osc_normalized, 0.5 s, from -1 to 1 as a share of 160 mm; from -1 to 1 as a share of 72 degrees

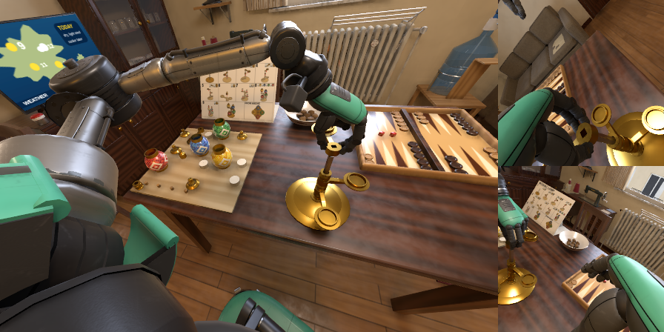R 511 -229 347, -10 37 -92, 73 66 19, 96, tips 15 -12 123, 21 106 124, 4 106 125, -13 107 122, -28 104 102. L 477 84 225, 13 2 -99, -35 94 -3, 19, tips 14 -30 124, 24 -65 125, 7 -63 125, -11 -43 56, -22 -42 51. Base. Head 35 37. Camera 153 50 476, 52 46 -72, 57 -81 -11

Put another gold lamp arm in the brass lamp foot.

[0.000, 0.000, 0.000, 0.000, 0.000, 0.000, -1.00, 0.000, 0.000, 0.000, 0.000, 0.000, 0.000, 0.000, 0.000, 0.000, 0.000, 0.000, 0.000, 0.000, 0.000, 0.000, 0.000, 0.000, -0.213, 0.000, 0.000, 0.000, 0.91, 0.000, 0.000, 0.000, 0.000, 0.000, 0.000, 0.000, 0.000, 0.000, 0.000, 0.000, 0.000, 0.000, 0.000, 0.000, 0.000, 0.000, 0.000, 0.000, 0.000]
